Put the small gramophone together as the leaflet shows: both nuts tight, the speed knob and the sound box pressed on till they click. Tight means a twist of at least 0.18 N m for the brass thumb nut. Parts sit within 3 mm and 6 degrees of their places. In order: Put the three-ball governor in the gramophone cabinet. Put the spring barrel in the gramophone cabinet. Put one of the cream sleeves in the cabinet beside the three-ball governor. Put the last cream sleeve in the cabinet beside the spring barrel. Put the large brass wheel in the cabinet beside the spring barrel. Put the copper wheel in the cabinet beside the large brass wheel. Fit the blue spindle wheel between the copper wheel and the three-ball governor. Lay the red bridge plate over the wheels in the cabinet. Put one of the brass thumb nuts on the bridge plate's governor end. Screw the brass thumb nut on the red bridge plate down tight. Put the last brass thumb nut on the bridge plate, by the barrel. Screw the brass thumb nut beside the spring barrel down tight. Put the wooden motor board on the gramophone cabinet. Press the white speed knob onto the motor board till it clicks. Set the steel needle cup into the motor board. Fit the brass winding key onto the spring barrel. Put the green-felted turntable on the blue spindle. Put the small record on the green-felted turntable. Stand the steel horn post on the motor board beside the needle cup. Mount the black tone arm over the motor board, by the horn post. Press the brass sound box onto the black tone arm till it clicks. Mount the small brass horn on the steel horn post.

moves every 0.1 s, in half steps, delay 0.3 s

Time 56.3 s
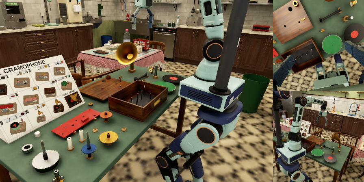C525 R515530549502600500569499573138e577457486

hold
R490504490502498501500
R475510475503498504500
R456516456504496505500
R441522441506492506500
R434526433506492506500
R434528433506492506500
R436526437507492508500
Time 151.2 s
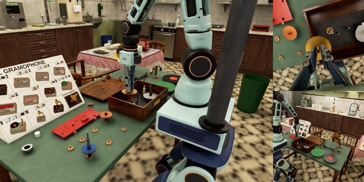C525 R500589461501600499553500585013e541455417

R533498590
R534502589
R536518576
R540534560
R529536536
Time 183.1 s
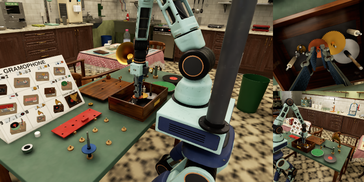C525 R510612487501600500553499585014e521469441

hold
R498502499
R498504499
hold
R500500500
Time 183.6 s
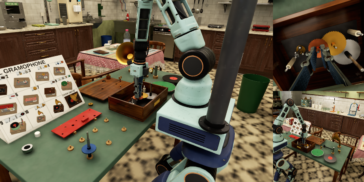C525 R510613487501600500553499585014e521469442

hold
hold
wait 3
R498500499500500500515
hold
hold
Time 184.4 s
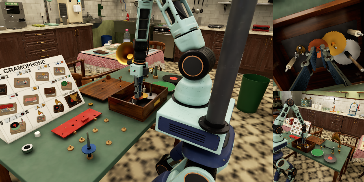C525 R510613487501600500553499585014e521469442

hold
hold
hold
R500476500
R500448500
R498422499501498498504
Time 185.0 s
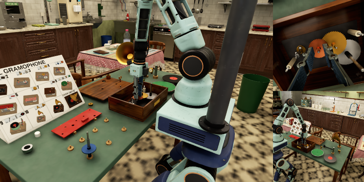C525 R510613487501600500553499585029e520469442

R496412495
R490426476
R480446453
R469470431
R463486417
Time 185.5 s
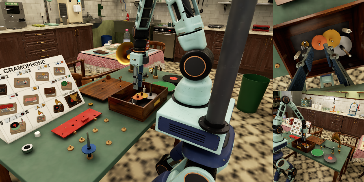C525 R509595486501600501552499585033e528462432

R462494410498500499503
R464496406
R464496406498500499495
R461496407
R459498408
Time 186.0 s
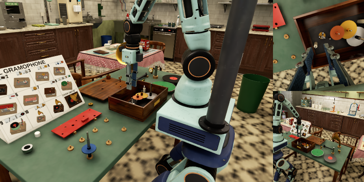C525 R500589465502600501552498585036e539457419

R458498405
R460498406
R460498406
R460498409
R461498407
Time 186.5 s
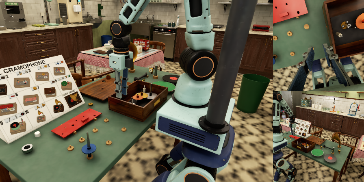C525 R489588439502600501552498585030e543455413

R461498407
R460498406
R457496407e478508465
R459496410
R460496413
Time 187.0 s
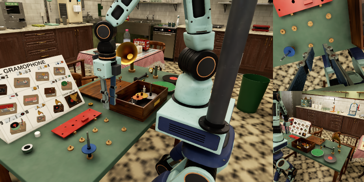C525 R478588413503600501552498585030e540456407

R461502416
R465526425
R475554441
R485576465
R493586483
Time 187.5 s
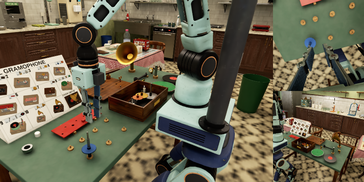C525 R467588389503600501552498585030e532459398

R497570496
R501546503
R501520503
hold
R502500501
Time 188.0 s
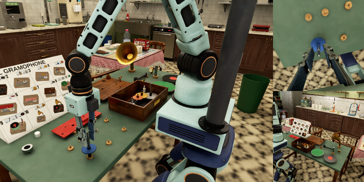C525 R464607382503600501552498585030e517467389

R502500501
R500500500500500500477
hold
hold
hold
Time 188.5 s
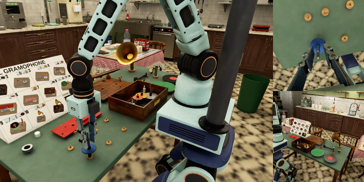C525 R465609382502600500552499585030e516468389

hold
hold
R500500500500500500496
hold
hold
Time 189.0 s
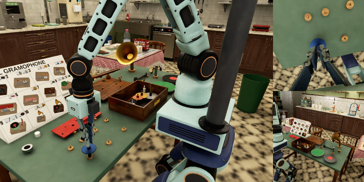C525 R464609382502600500552499585009e516468389

hold
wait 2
Re495498513
Re493496526
Re491498529
Re493498526
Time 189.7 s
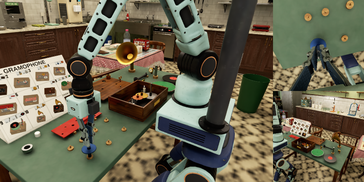C525 R464609382502600500552499585009e516468389

R500496500
R500492500
R500488500
R499484502
R499476502
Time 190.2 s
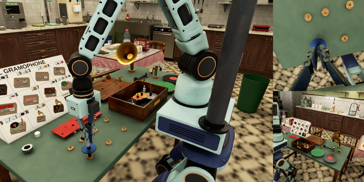C525 R464608382502600500552499585009e514468394

R500470500
R500462500
R499454502
R499438502
R501426503
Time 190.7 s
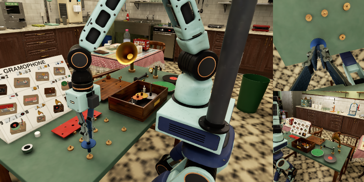C525 R465602382502600500552499585009e518465396

R505430512
R511448526
R520468547
R531484564
R536496573
